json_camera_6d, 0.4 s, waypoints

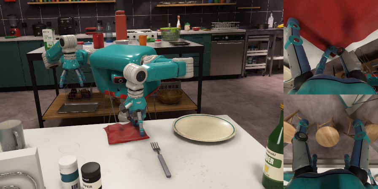R -366 -64 1285, 3 95 31, 78 17 -60, 126, tips 0 -73 123, 72 0 123, 0 72 123, -72 0 123. L -23 118 976, 0 91 42, -96 12 -25, 0, tips 0 3 124, 88 0 115, 0 -6 124, -86 0 116. Camera 426, -3 -95 -31
{"right": {"position": [-0.366, -0.064, 1.285], "rotation": [0.624, -0.257, 0.738, 0.781, 0.173, -0.600], "gripper": 0.126, "thumb": [0.000, -0.073, 0.123], "index": [0.072, 0.000, 0.123], "middle": [0.000, 0.072, 0.123], "ring": [-0.072, 0.000, 0.123]}, "left": {"position": [-0.023, 0.118, 0.976], "rotation": [0.281, 0.398, -0.873, -0.960, 0.120, -0.255], "gripper": 0.000, "thumb": [0.000, 0.003, 0.124], "index": [0.088, 0.000, 0.115], "middle": [0.000, -0.006, 0.124], "ring": [-0.086, 0.000, 0.116]}}

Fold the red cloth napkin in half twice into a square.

{"right": {"position": [-0.366, -0.064, 1.285], "rotation": [0.624, -0.258, 0.738, 0.781, 0.174, -0.600], "gripper": 0.126, "thumb": [0.000, -0.073, 0.123], "index": [0.072, 0.000, 0.123], "middle": [0.000, 0.072, 0.123], "ring": [-0.072, 0.000, 0.123]}, "left": {"position": [-0.040, 0.119, 0.986], "rotation": [0.546, 0.354, -0.760, -0.838, 0.205, -0.506], "gripper": 0.000, "thumb": [0.000, -0.002, 0.121], "index": [0.086, 0.000, 0.116], "middle": [0.000, 0.000, 0.121], "ring": [-0.086, 0.000, 0.116]}}
